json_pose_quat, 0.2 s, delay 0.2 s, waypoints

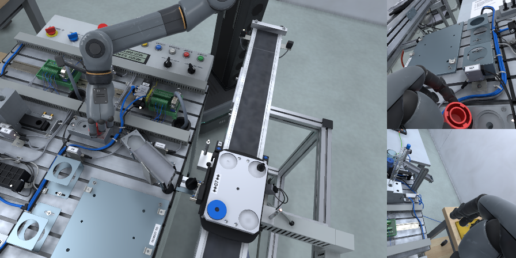R 606 3 1234, 0 0 -100, 100 0 0, 96, tips 17 -13 122, 29 106 124, 6 107 125, -18 107 121. L 702 420 843, 14 -7 -99, -26 -96 3, 21, tips 17 -19 123, 26 -71 125, 6 -44 67, -13 -41 59. Camera 710 878 1514, -31 -42 -85, -87 49 8
{"right": {"position": [0.606, 0.003, 1.234], "rotation": [0.001, -0.707, -0.708, 0.000], "gripper": 0.096, "thumb": [0.017, -0.013, 0.122], "index": [0.029, 0.106, 0.124], "middle": [0.006, 0.107, 0.125], "ring": [-0.018, 0.107, 0.121]}, "left": {"position": [0.702, 0.420, 0.843], "rotation": [0.025, 0.988, -0.131, 0.074], "gripper": 0.021, "thumb": [0.017, -0.019, 0.123], "index": [0.026, -0.071, 0.125], "middle": [0.006, -0.044, 0.067], "ring": [-0.013, -0.041, 0.059]}}

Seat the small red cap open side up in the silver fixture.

{"left": {"position": [0.701, 0.421, 0.843], "rotation": [0.060, 0.976, -0.129, 0.162], "gripper": 0.007, "thumb": [0.018, -0.024, 0.123], "index": [0.026, -0.066, 0.124], "middle": [0.006, -0.044, 0.068]}}
